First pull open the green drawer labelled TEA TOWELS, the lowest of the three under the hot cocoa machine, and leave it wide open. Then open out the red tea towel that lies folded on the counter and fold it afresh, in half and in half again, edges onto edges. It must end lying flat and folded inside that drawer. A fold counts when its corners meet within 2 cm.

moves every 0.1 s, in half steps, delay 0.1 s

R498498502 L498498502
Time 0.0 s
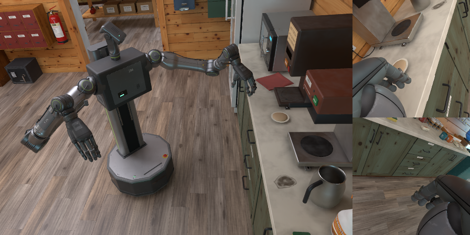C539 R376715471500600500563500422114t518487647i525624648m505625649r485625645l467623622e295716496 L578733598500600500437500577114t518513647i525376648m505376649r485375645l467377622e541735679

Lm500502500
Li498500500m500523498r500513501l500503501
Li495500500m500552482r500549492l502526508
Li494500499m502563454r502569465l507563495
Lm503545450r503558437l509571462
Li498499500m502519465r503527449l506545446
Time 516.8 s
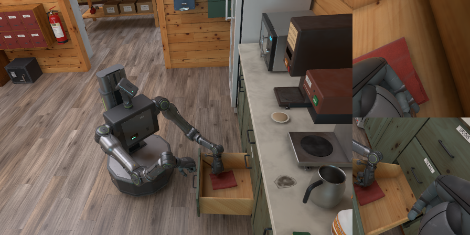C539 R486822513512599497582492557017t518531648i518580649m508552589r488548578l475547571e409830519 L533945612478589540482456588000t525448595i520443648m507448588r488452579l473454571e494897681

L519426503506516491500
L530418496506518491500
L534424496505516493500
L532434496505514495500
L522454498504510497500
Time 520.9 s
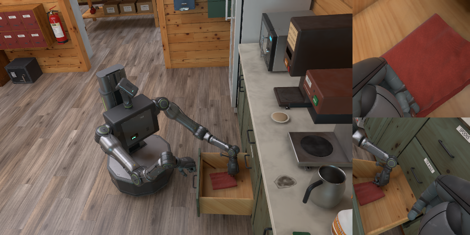C539 R486822513512599497582492557017t518531648i518580649m508552589r488548578l475547571e409830519 L567947609494590544501456590000t525448595i521443648m507448588r488452579l473454571e513881665

L496494519512504500500
L495486517512504500500
L494466511510506498500
L491446506508506498500
L482422501
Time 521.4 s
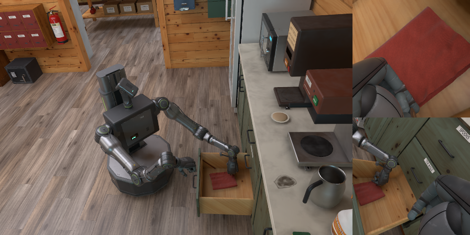C539 R486822513512599497582492557017t518531648i518580649m508552589r488548578l475547571e409830519 L566945613496586551504449586000t525448595i521443648m507448588r488452579l473454571e513881665

L473408499502500500500
L465398497498498500500
L460396495
L462404495496498503500
L469420496498498502500
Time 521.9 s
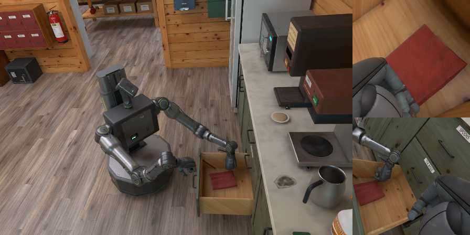C539 R486822513512599497582492557017t518531648i518580649m508552589r488548578l475547571e409830519 L561928612497586551504449586000t525448595i521443648m507448588r488452579l473454571e514880670

L479446496
L487468498
hold
hold
hold
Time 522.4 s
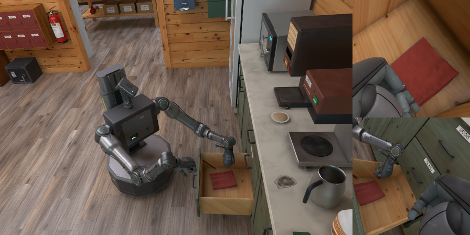C539 R486822513512599497582492557017t518531648i518580649m508552589r488548578l475547571e409830519 L557920611496586550504450587000t525448595i521443648m507448588r488452579l473454571e515879671

hold
L494478489496500499500
L490458478490500500500
L483430463484498499500
L477412454480498500500
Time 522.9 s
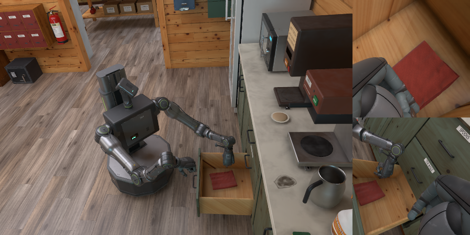C539 R486822513512599497582492557017t518531648i518580649m508552589r488548578l475547571e409830519 L557916609496588548504452588000t525448595i521443648m507448588r488452579l473454571e516879671

L470402449478498500500
L464396448478498502500
L456394451478500502500
L451392454478500502500
L445394458480500502500
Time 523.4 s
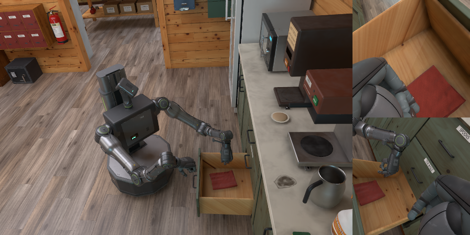C539 R486822513512599497582492557017t518531648i518580649m508552589r488548578l475547571e409830519 L551898599496594535503466594000t525448595i521443648m507448588r488452579l473454571e519875670

L443396460480498502500
L443398460480498502500
L446402463482498501500
L453416468484500501500
L465434474488500500500
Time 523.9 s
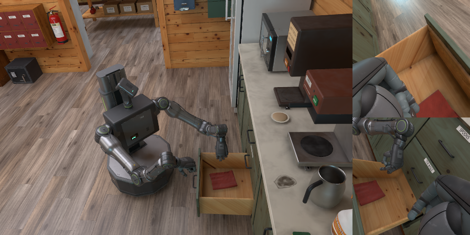C539 R486822513512599497582492557017t518531648i518580649m508552589r488548578l475547571e409830519 L540877590496598521502479598000t525448595i521443648m507448588r488452579l473454571e523869666

L477458484492500502500
hold
hold
hold
hold
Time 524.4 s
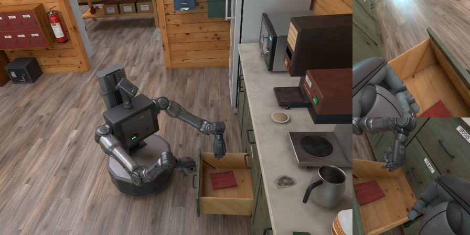C539 R486822513512599497582492557017t518531648i518580649m508552589r488548578l475547571e409830519 L537872588495598517502483598000t525448595i521443648m507448588r488452579l473454571e524867665

Li500501500
Lt500500510i499492503m500500505r500500501
Lt498509535i499469506m499497524r500502515l501502506
Lt495537550i501454504m498473549r498492543l501500531
Lt494559539i503446498m498437552r497447562l497471555
Lt496551517i503467497m499441533r495429547l492430545
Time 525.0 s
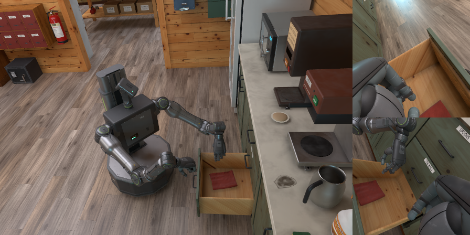C539 R486822513512599497582492557017t518531648i518580649m508552589r488548578l475547571e409830519 L537872588495598517502483598054t520481647i521397653m505421640r486441627l473452607e524867665

Lt498530500i503485497m500462509r498442519l492430519
Lt499512497i503489497m500481500r501474501l498455495
Lr501486498l500484493
Lr501491499l501493496
Lt500501500
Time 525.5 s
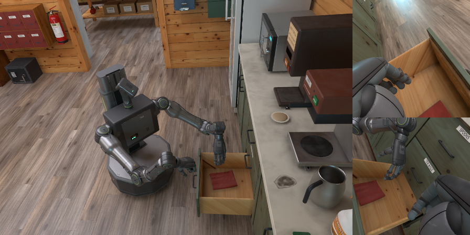C539 R486822513512599497582492557017t518531648i518580649m508552589r488548578l475547571e409830519 L537872588495598517502483598114t518513647i525376648m505376649r485376645l467381624e524867665

hold
hold
hold
hold
hold
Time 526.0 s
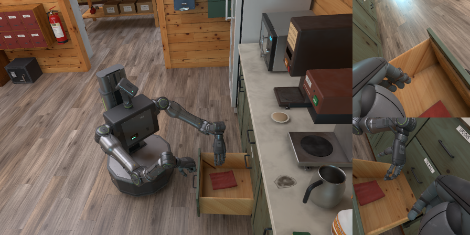C539 R486822513512599497582492557017t518531648i518580649m508552589r488548578l475547571e409830519 L537872588495598517502483598114t518513647i525376648m505376649r485375645l468380624e524867665

hold
hold
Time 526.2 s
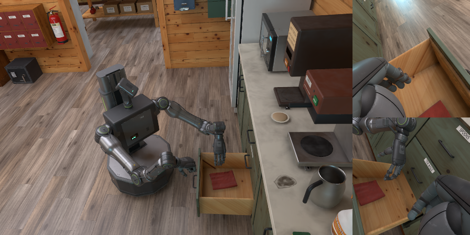C539 R486822513512599497582492557017t518531648i518580649m508552589r488548578l475547571e409830519 L537872588495598517502483598114t518513647i525376648m505376649r485375645l468380624e524867665

hold
hold
hold
hold
hold
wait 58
done
